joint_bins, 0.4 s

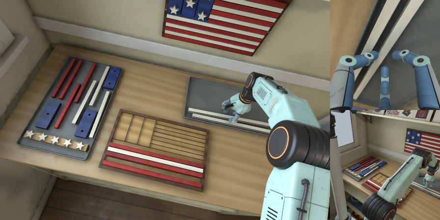R joints 7 60 62 0 54 -6, 644 -85 871, 0 0 -100, 100 -3 0, 32, tips 0 -24 147, 21 12 146, -21 12 147. Torso joints 320. Base. Camera 194 257 1647, 47 -3 -88, 13 -99 10

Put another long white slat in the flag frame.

128 133 117 128 134 128 58 128 128 128 128 128 128 128 128 128 128 128 128 128
